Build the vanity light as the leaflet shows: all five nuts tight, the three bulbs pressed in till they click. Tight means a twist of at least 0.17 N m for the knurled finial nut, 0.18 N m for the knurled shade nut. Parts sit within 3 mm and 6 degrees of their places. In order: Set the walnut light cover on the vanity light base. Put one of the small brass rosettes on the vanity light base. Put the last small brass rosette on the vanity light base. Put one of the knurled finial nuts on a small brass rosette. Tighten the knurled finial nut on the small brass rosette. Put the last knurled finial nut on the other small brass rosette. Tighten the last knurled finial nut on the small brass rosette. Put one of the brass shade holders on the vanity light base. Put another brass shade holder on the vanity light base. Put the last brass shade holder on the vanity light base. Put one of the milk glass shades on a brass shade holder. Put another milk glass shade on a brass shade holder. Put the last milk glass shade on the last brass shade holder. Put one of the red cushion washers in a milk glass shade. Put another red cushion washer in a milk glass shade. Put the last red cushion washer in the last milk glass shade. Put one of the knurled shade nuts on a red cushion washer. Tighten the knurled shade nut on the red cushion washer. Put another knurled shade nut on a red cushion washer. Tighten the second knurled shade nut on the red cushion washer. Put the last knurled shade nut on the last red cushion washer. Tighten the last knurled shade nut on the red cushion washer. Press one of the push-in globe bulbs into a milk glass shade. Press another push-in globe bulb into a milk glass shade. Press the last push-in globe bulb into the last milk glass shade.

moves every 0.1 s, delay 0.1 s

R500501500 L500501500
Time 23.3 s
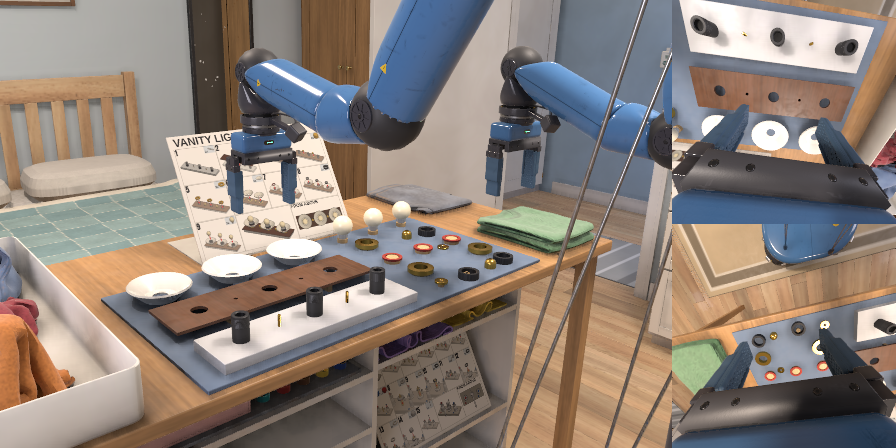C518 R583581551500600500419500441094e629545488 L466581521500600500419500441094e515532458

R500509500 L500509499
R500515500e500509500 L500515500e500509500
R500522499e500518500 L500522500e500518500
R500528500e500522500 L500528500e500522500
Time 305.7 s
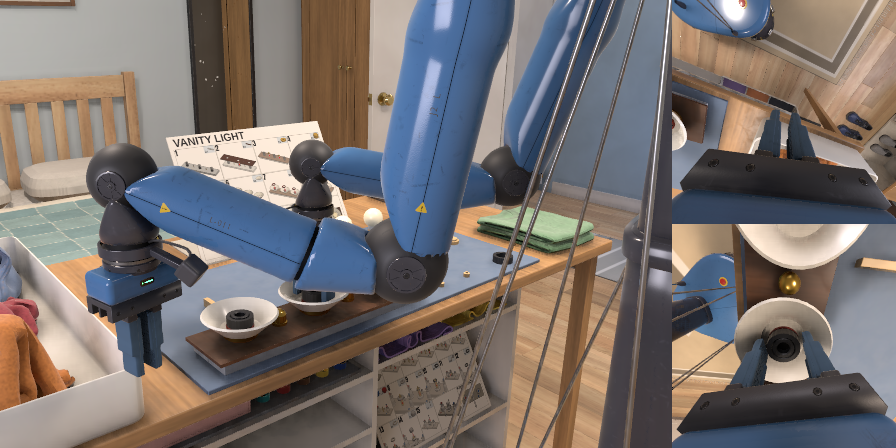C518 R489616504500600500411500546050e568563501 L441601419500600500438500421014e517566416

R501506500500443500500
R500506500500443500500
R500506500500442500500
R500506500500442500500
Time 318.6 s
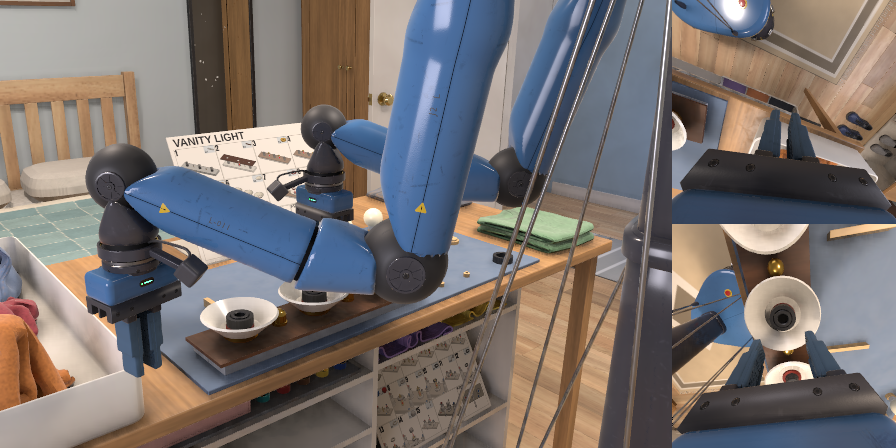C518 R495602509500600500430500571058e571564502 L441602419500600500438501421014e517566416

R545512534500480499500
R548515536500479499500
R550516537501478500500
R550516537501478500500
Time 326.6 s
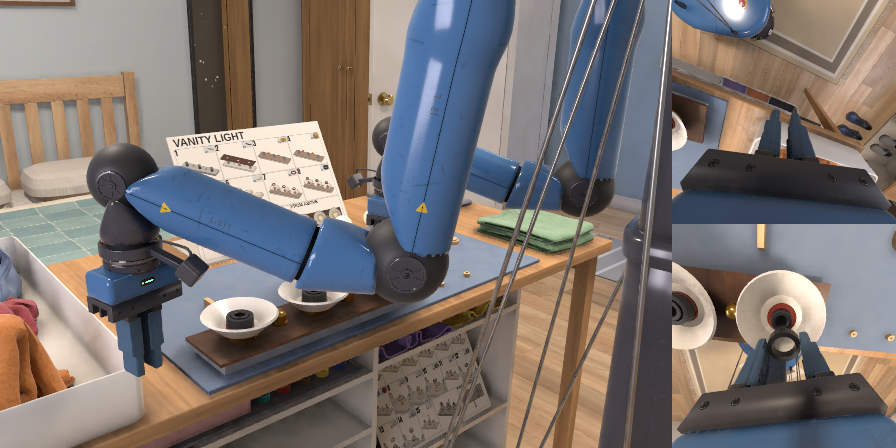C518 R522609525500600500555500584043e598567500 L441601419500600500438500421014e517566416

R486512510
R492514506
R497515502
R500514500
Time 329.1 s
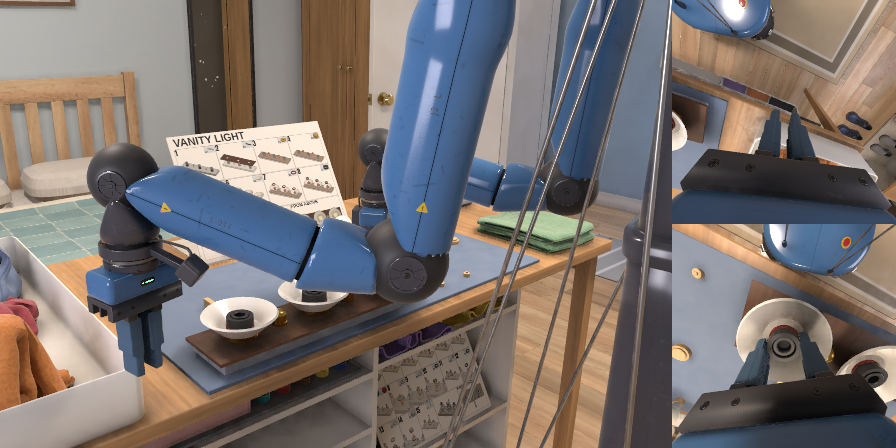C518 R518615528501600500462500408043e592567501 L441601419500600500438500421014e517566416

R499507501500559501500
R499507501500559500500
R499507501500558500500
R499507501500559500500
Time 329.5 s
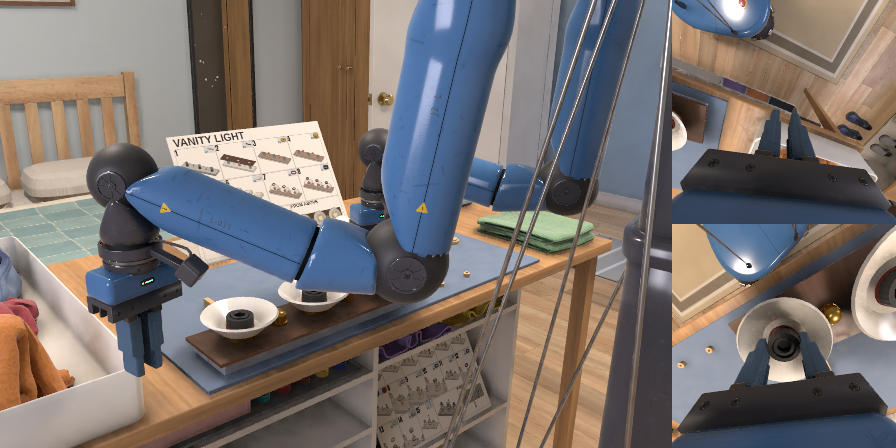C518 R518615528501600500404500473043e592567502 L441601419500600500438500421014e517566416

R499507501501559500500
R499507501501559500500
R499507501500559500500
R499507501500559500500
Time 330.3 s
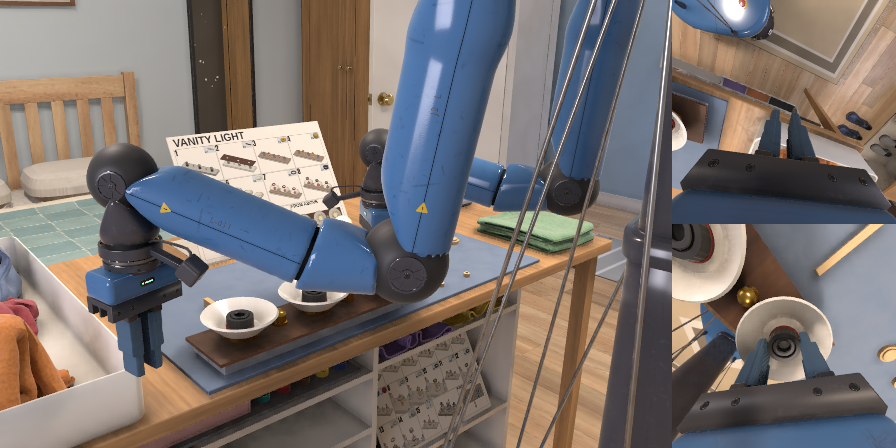C518 R518615528500600499488501599043e592567501 L441601419500600500438500421014e517566416

R500507501500520500514
R500507501500509500507
R500507501500503500500
hold
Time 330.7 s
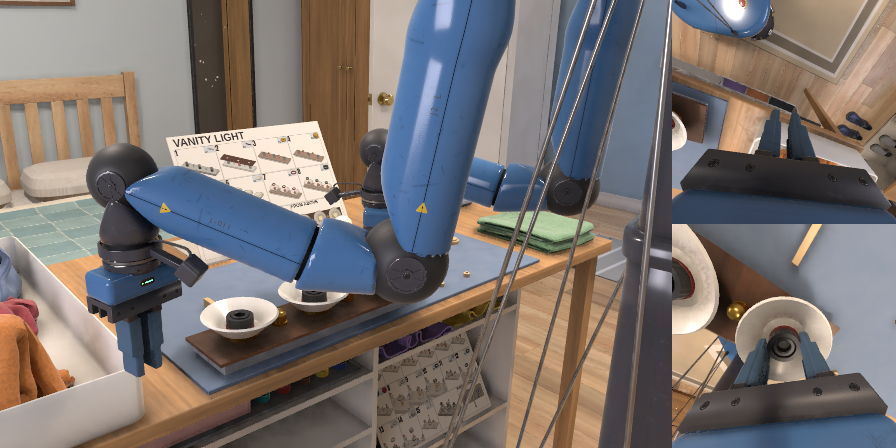C518 R518615528500600500513500599046e592567501 L441601419500600500438500421014e517566416

hold
hold
R500505499
hold
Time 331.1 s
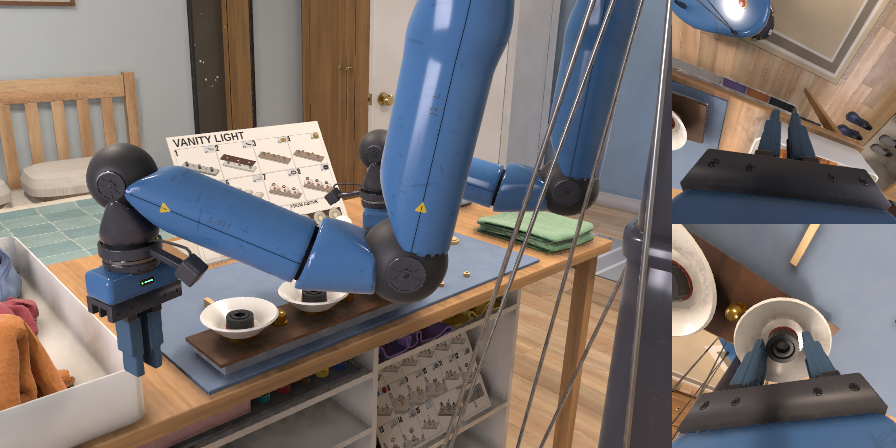C518 R518615529500600499514501599050e592567501 L441601419500600500438500421014e517566416

hold
hold
hold
R500505500500475500500
R500505500500451500500
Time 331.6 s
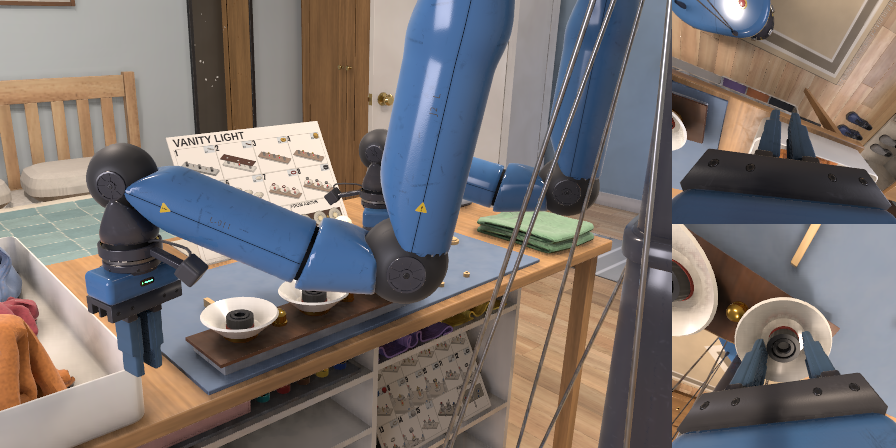C518 R518615528500600499508501600050e592567501 L441601419500600500438500421014e517566416

R500505500500444500500
R500505500500443500500
R500506500500442500500
R500506500500443500500
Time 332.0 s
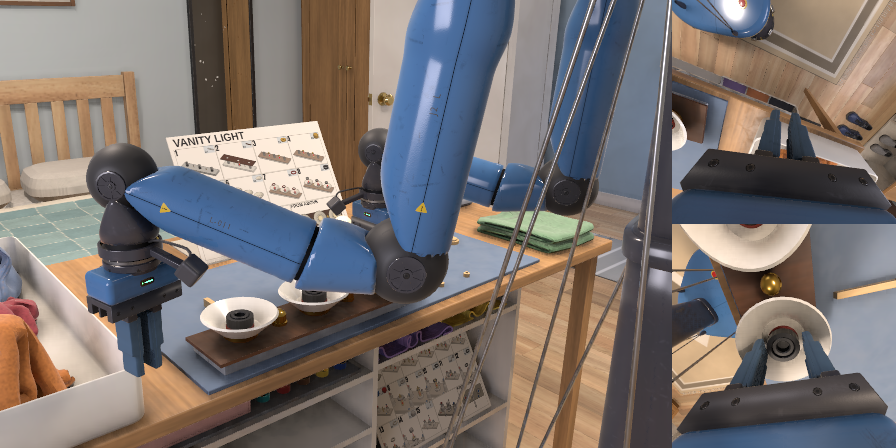C518 R518615528500600500429500571050e592567501 L441601419500600500438500421014e517566416

R500506500500443500500
R500506500500443500500
R500506499500443500500
R500506499500442500500
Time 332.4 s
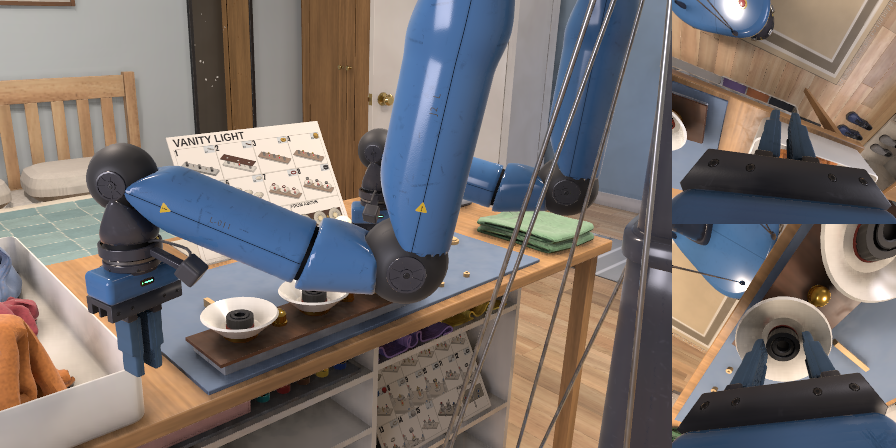C518 R518615528500600500400500490050e592567501 L441601419500600500438500421014e517566416

R500505500500442500500
R500505501500443500500
R500506500500443500500
R500506500500443500500
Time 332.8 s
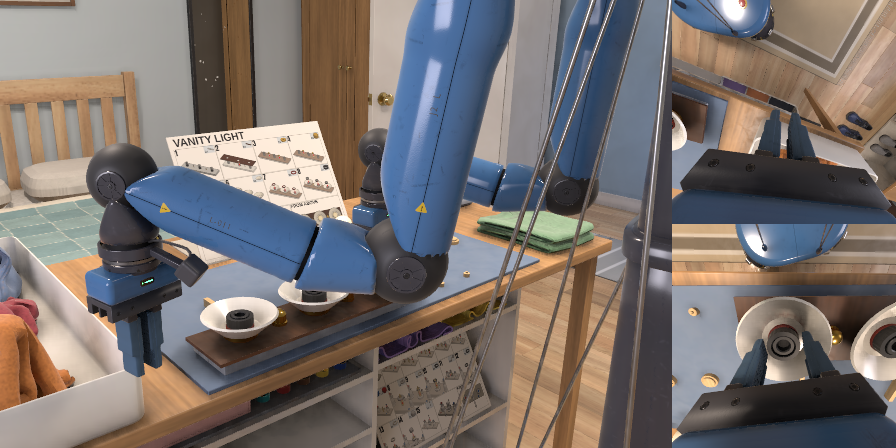C518 R517615528500600500445500416050e592567501 L441601419500600500438500421014e517566416

R501506500500443500500
R501506500500443500500
R500506500500443500500
R500506500500443500500
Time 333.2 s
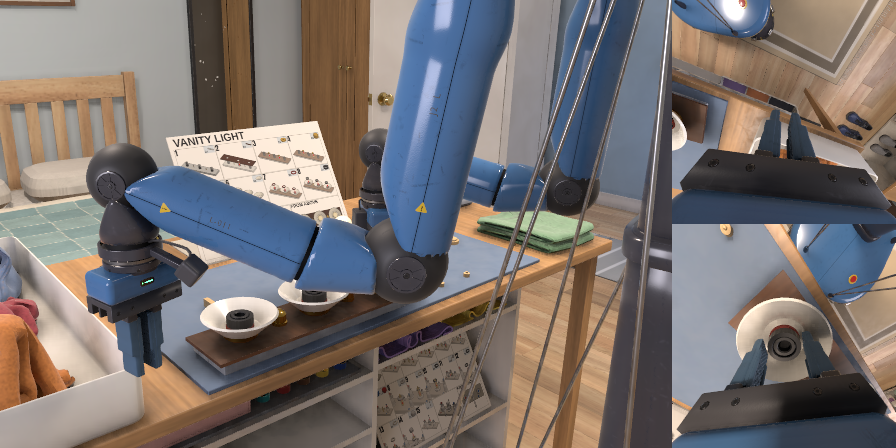C518 R518615528500600500530500404050e592567501 L441601419500600500438500421014e517566416

R500506500500443500500
R500506500500443500500
R500505500501443500500
R500505500501442500500
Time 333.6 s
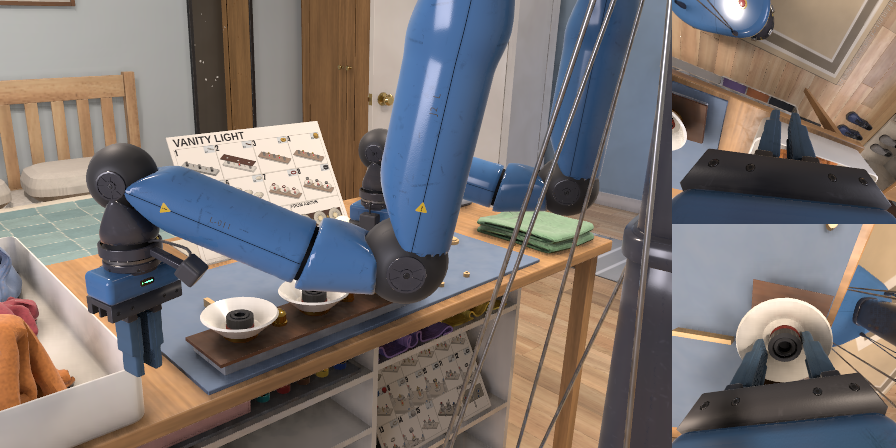C518 R518615528500600500593500462050e592567501 L441601419500600500438500421014e517566416

R500506500500442500500
R500506500500443500500
R500506500500443500500
R500506500500447500460
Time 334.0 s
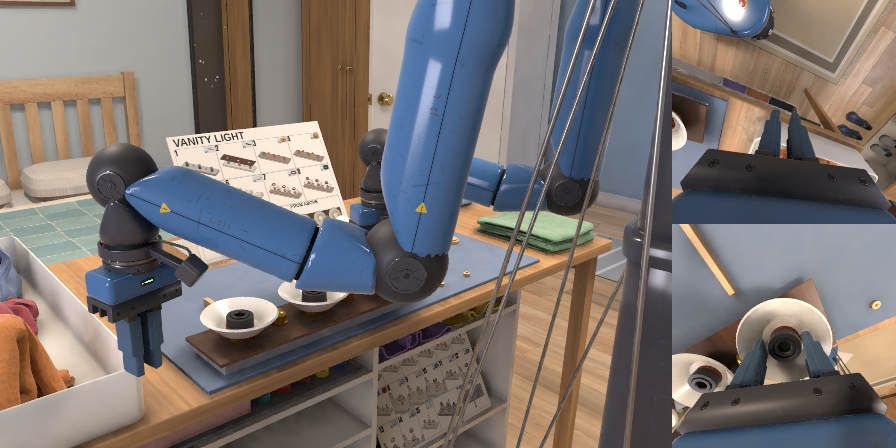C518 R517615528500600500588500548050e592567501 L441601419500600500438500421014e517566416

R500506500500467500460
R500506500500489500460
hold
R500505499500500500460
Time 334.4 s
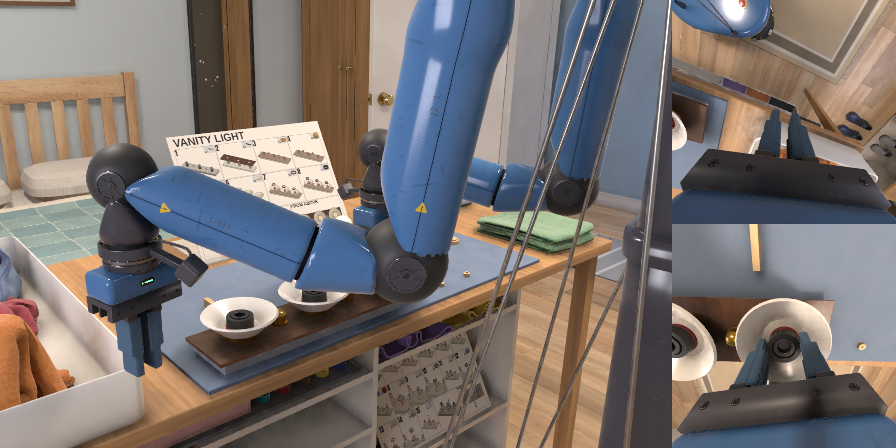C518 R518615528500600500561500579043e592567501 L441601419500600500438500421014e517566416

R500505499500500500490
R500505500500500500490
R500505500500500500490
hold
hold
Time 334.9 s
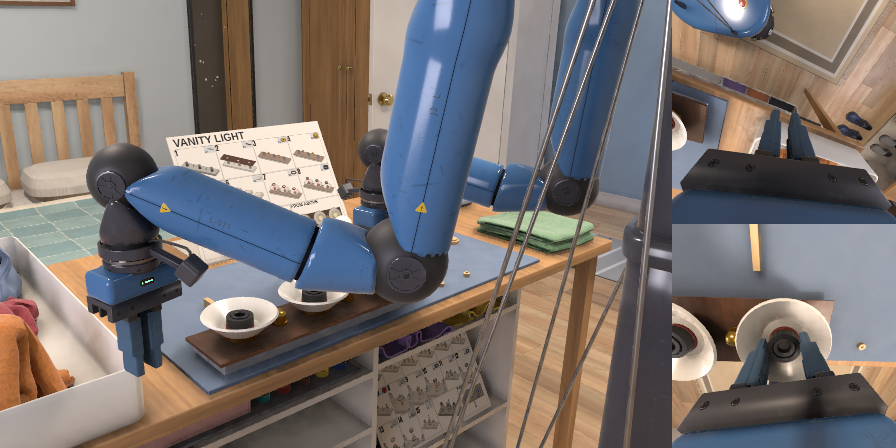C518 R518615528500600500561500579043e592567501 L441601419500600500438500421014e517566416

hold
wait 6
R500504500500525500500
R500505500500550500500
R500505500500557500500
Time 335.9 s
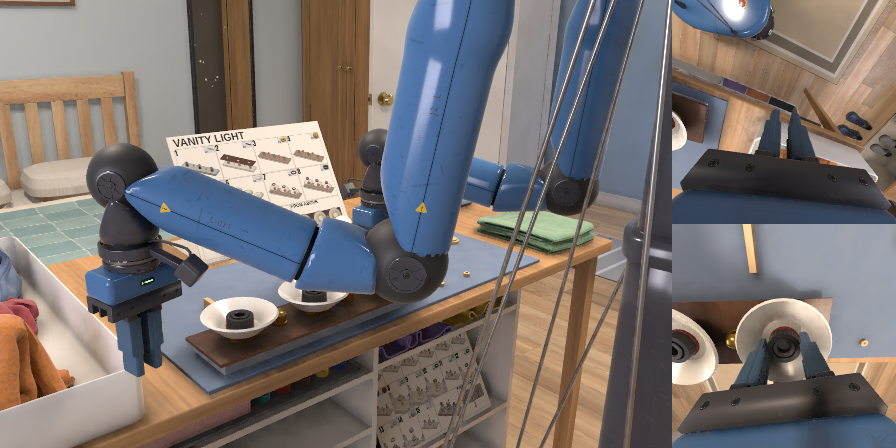C518 R518615528500600500573500568043e592567501 L441601419500600500438500421014e517566416

R499505499500557500500
R499505499500557500500
R499505499500557500500
R499505499500557500500
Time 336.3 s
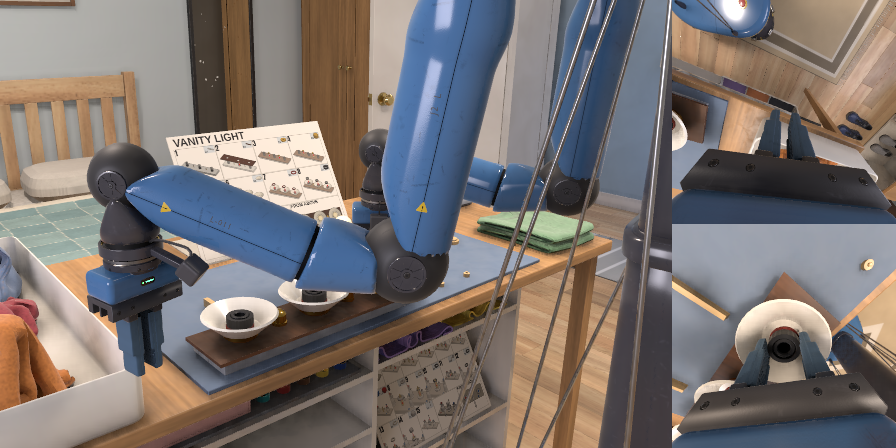C518 R518615529500600500599500487043e592567501 L441601419500600500438500421014e517566416

R498505499500557500500
R498505500500558500500
R498505500500558501500
R498505500500557501500
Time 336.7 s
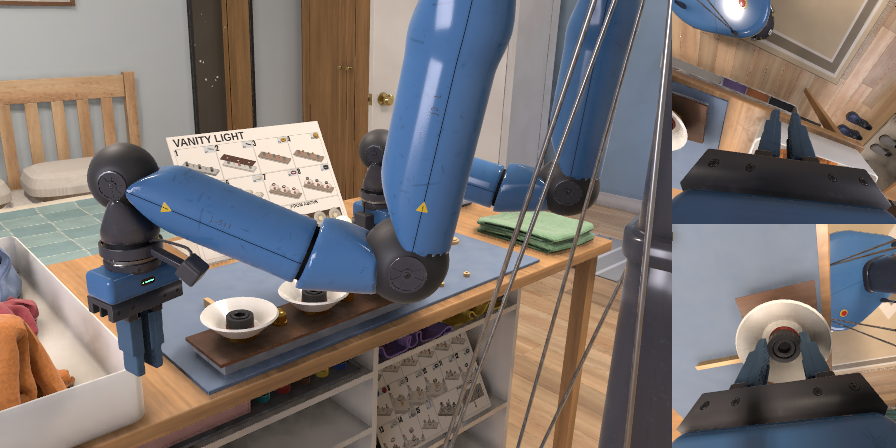C518 R518615528501600500553500415043e592567501 L441601419500600500438500421014e517566416

R497505500500557500500
R497505500500557500500
R497505501501557501500
R497505501501558501500
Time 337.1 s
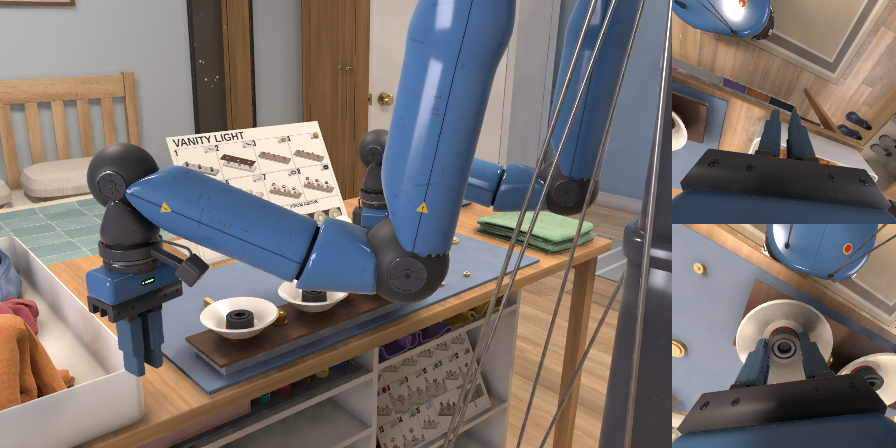C518 R518615528501600500468500405043e592567501 L441601419500600500438500421014e517566416

R498505501501558501500
R498505502501557500500
R498505502501557500500
R498505502501558500500
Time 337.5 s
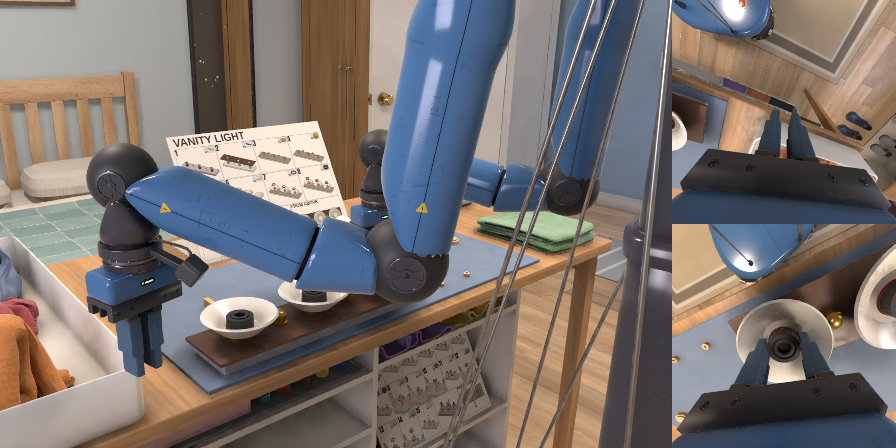C518 R518615528501600499406500465043e592567501 L441601419500600500438500421014e517566416

R498505502501558500500
R499505502501557500500
R499505502501557500500
R499505502501557500500
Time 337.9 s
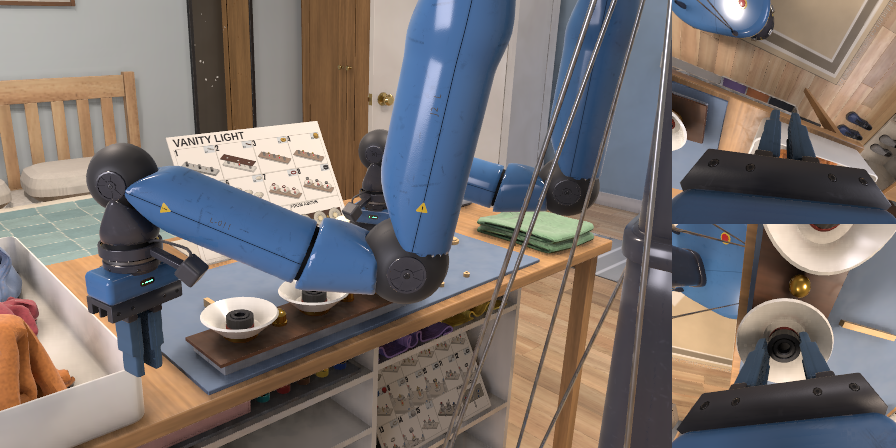C518 R518616528500600499414500551043e592567501 L441601419500600500438500421014e517566416

R499505501500556500500
R500505501500551500500
R500505501500544500500
R500505501500532500500
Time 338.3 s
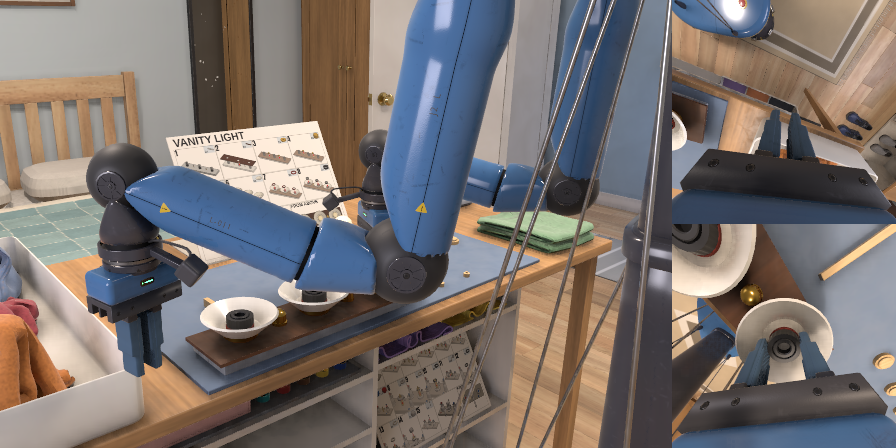C518 R517616528500600500480500598043e592567501 L441601419500600500438500421014e517566416

R500505501500519500514
R500505501500509500507
hold
hold
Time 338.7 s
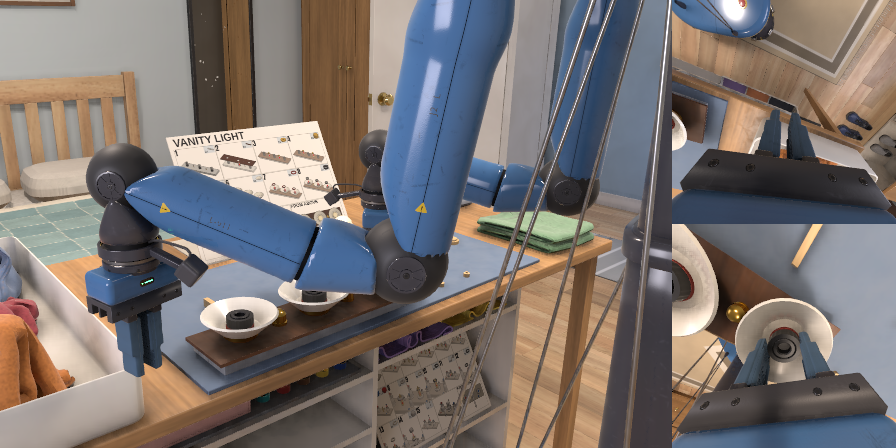C518 R517616528500600500514500599043e592567501 L441601419500600500438500421014e517566416

hold
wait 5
R500506499
hold
hold
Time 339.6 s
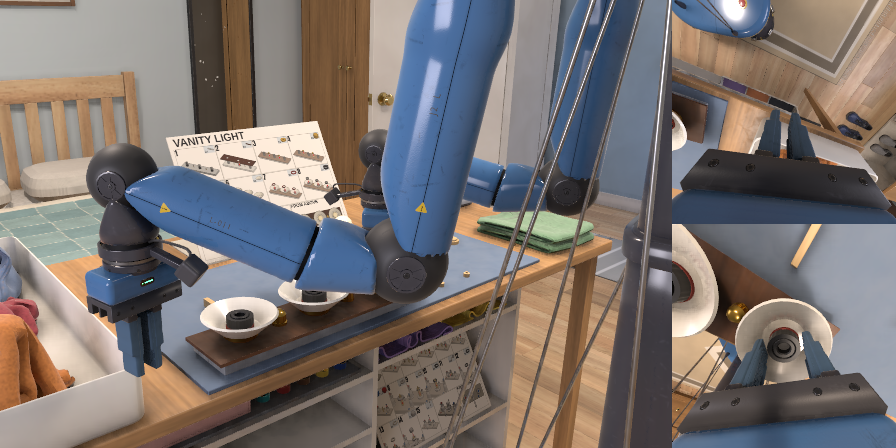C518 R517615528500600500514500599050e592567501 L441601419500600500438500421014e517566416

hold
R501506500500475500500
R501506500500451500500
R500506500500444500500
R500506500500443500500
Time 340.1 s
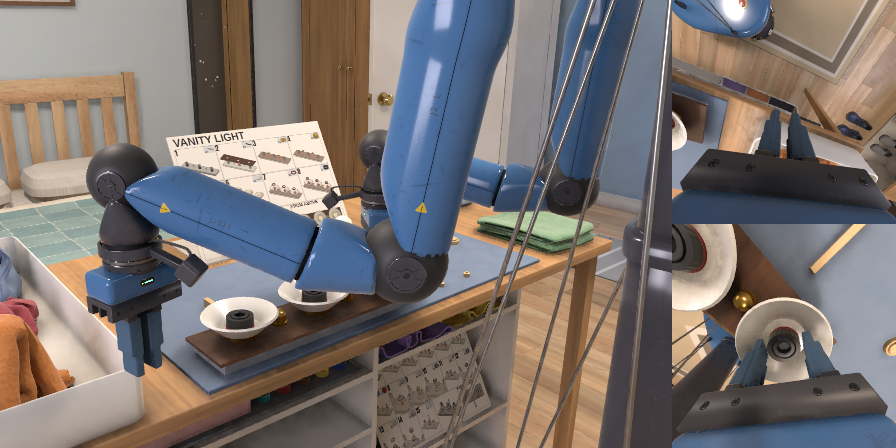C518 R518616528500600500477500597050e592567501 L441601419500600500438500421014e517566416

R500505500500442500500
R500505500500443500500
R500506500500443500500
R500506500500443500500
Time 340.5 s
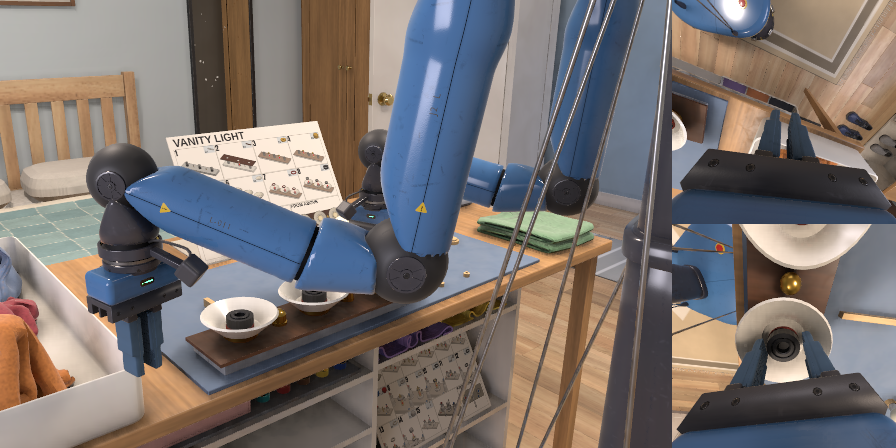C518 R517615528500600500410500544050e592567501 L441601419500600500438500421014e517566416

R500506500500442500500
R500506500500442500500
R500506500500443500500
R500505500500443500500
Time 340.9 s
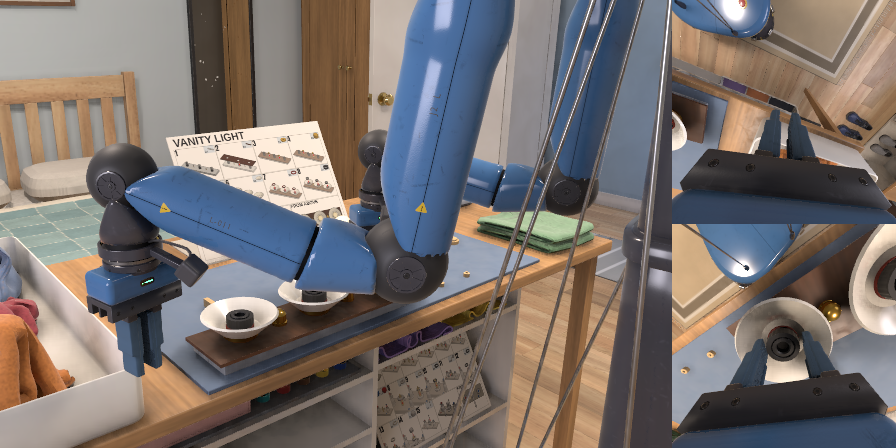C518 R517616528500600500405500468050e592567501 L441601419500600500438500421014e517566416

R500505500500443500500
R500506500500443500500
R500506500500443500500
R500506500500443500500
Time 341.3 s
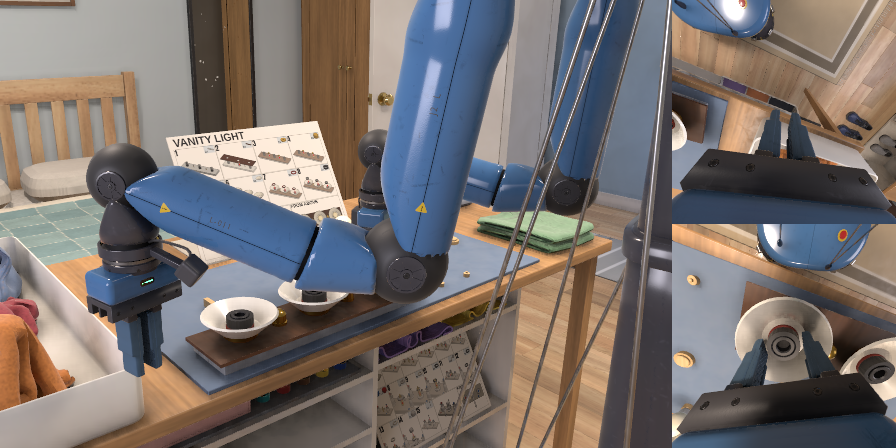C518 R517616528500600500475500403050e592567501 L441601419500600500438500421014e517566416

R500506500500443500500
R501506500500443500500
R500505500500443500500
R500505500500443500500
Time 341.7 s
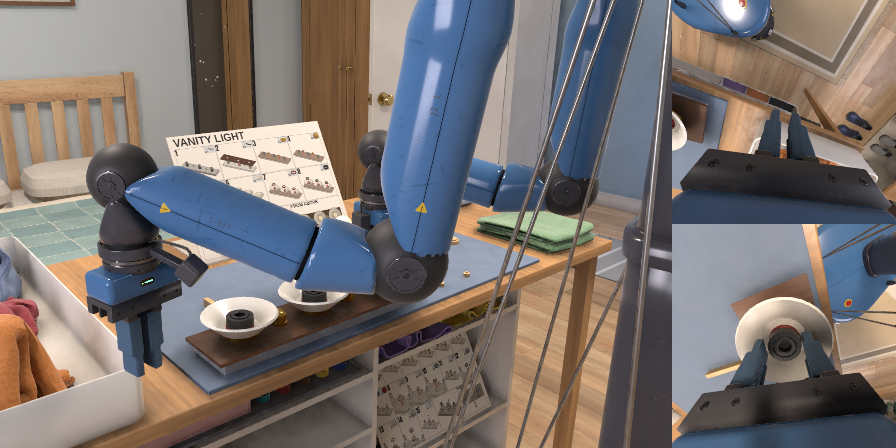C518 R517616528500600500559500419050e592567501 L441601419500600500438500421014e517566416

R500506500500442500500
R500506500500443500500
R500506500500443500500
R500506500500442500500
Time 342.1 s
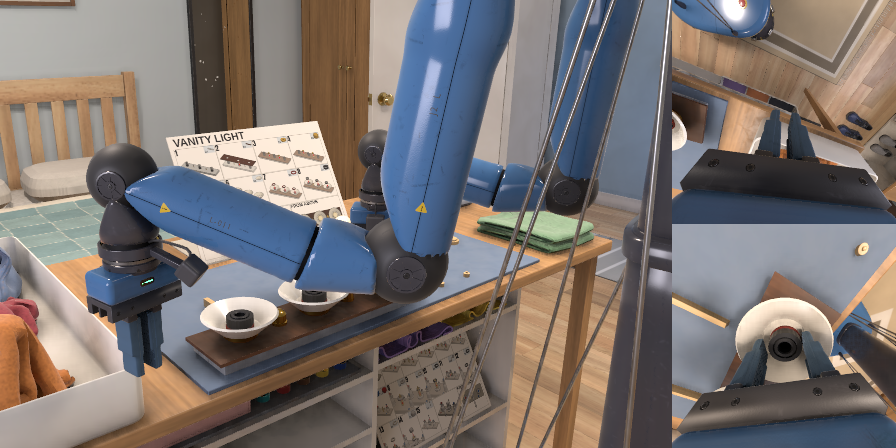C518 R517616528500600500600500494050e592567502 L441601419500600500438500421014e517566416

R500506500500443501500
R500505500500447501460
R501505500500467500460
R501506500500489500460
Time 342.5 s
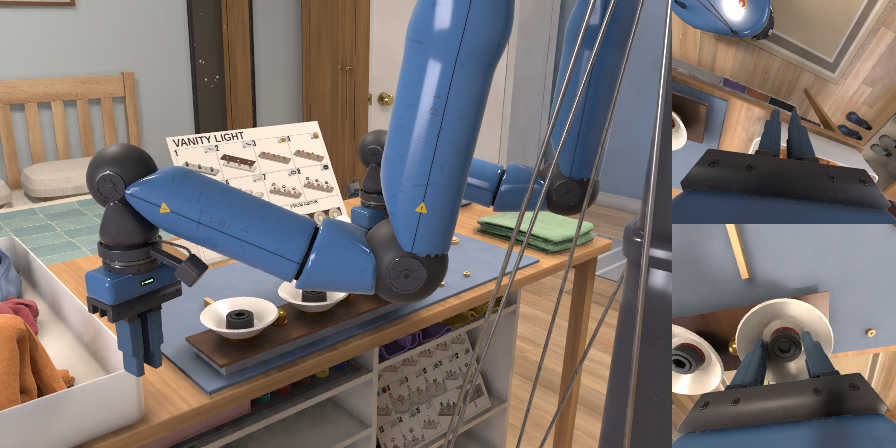C518 R517616528500600500569500572050e592567501 L441601419500600500438500421014e517566416

R500506500500499500460
R500506500500500500490
R500506500500500500490
R500506500500500500490
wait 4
R500506500500525500500
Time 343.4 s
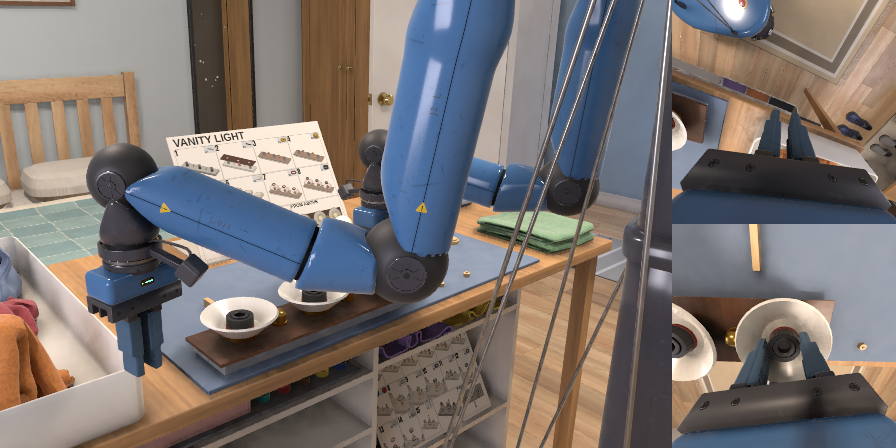C518 R518615528500600500562500579043e592567501 L441601419500600500438500421014e517566416

R500506500500550500500
R500506499500557500500
R499506499500557500500
R499506499500557500500
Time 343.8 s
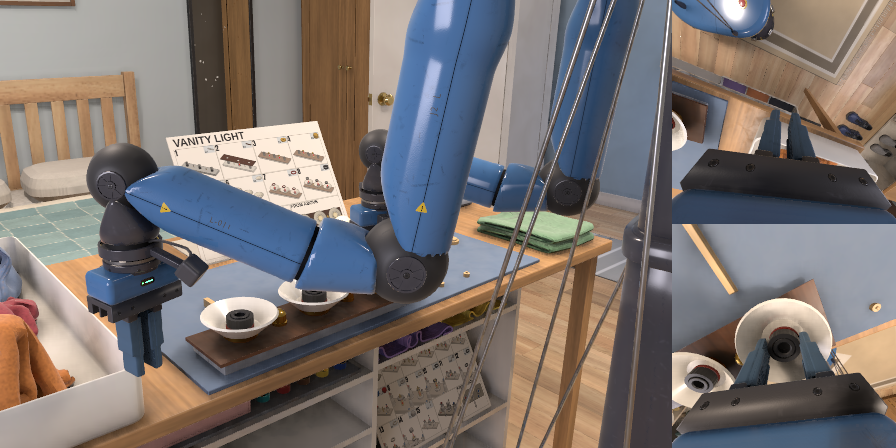C518 R518615528500600500595500530043e592567501 L441601419500600500438500421014e517566416

R499506499500557500500
R499506499500557500500
R499506499500557500500
R498506500500557500500
